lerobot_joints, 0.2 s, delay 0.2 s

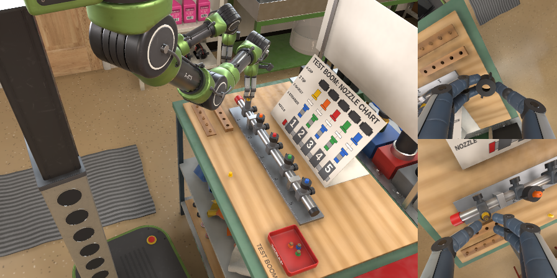R joints -31 37 53 18 -65 143, 612 122 1015, -7 -14 -99, -43 -89 16, 18, tips 0 -18 145, 12 17 147, -12 17 146. L joints 5 21 84 -28 -75 -134, 636 322 1044, 0 0 -100, 64 77 0, 22, tips 0 20 144, 12 -20 146, -12 -19 147. Torso joints 816. Base. Camera -94 -806 1904, 36 61 -70, 88 -48 3
{"right_j1.pos": -31.1, "right_j2.pos": 37.4, "right_j3.pos": 53.1, "right_j4.pos": 18.3, "right_j5.pos": -64.9, "right_j6.pos": 142.9, "right_grip.pos": 14, "right_thumb_x.pos": 0.0, "right_thumb_y.pos": -17.9, "right_thumb_z.pos": 145.1, "right_index_x.pos": 11.5, "right_index_y.pos": 16.8, "right_index_z.pos": 146.8, "right_middle_x.pos": -11.5, "right_middle_y.pos": 17.1, "right_middle_z.pos": 146.4, "left_j1.pos": 5.1, "left_j2.pos": 20.6, "left_j3.pos": 83.8, "left_j4.pos": -28.3, "left_j5.pos": -75.3, "left_j6.pos": -134.4, "left_grip.pos": 17, "left_thumb_x.pos": 0.0, "left_thumb_y.pos": 19.7, "left_thumb_z.pos": 144.2, "left_index_x.pos": 11.5, "left_index_y.pos": -19.6, "left_index_z.pos": 146.1, "left_middle_x.pos": -11.5, "left_middle_y.pos": -19.4, "left_middle_z.pos": 146.7, "t1.pos": 815.7, "forward.pos": 0.0, "left.pos": 0.0, "turn_left.pos": 0.0}

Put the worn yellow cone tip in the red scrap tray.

{"right_j1.pos": -31.1, "right_j2.pos": 37.7, "right_j3.pos": 50.6, "right_j4.pos": 18.6, "right_j5.pos": -62.7, "right_j6.pos": 142.0, "right_grip.pos": 4, "right_thumb_x.pos": 0.0, "right_thumb_y.pos": -11.8, "right_thumb_z.pos": 145.1, "right_index_x.pos": 11.5, "right_index_y.pos": 9.7, "right_index_z.pos": 146.3, "right_middle_x.pos": -11.5, "right_middle_y.pos": 9.8, "right_middle_z.pos": 146.4, "left_j1.pos": 5.1, "left_j2.pos": 20.6, "left_j3.pos": 83.8, "left_j4.pos": -28.3, "left_j5.pos": -75.3, "left_j6.pos": -134.5, "left_grip.pos": 6, "left_thumb_x.pos": 0.0, "left_thumb_y.pos": -3.6, "left_thumb_z.pos": 133.4, "left_index_x.pos": 11.5, "left_index_y.pos": 0.9, "left_index_z.pos": 138.3, "left_middle_x.pos": -11.5, "left_middle_y.pos": 2.6, "left_middle_z.pos": 136.7, "t1.pos": 815.7, "forward.pos": 0.0, "left.pos": 0.0, "turn_left.pos": 0.0}
